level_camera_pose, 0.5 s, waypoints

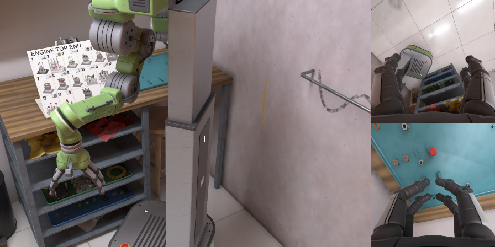R -57 872 2142, 5 100 1, -97 5 -22, 10, tips 18 -13 146, 18 13 147, -18 13 146, -18 -13 146. L -312 857 954, 0 100 0, -100 0 -5, 126, tips 18 74 147, 18 -74 147, -18 -74 147, -18 74 147. Base. Camera 1782, 1 54 84, 100 -2 0
R486718786505600501403505478010t500500500i500500500m500500500r500500500 L422714489500600500400500495126t500500500i500500500m500500500r500500500 B500500500

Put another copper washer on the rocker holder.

R509728782500600500402500481010i500501500
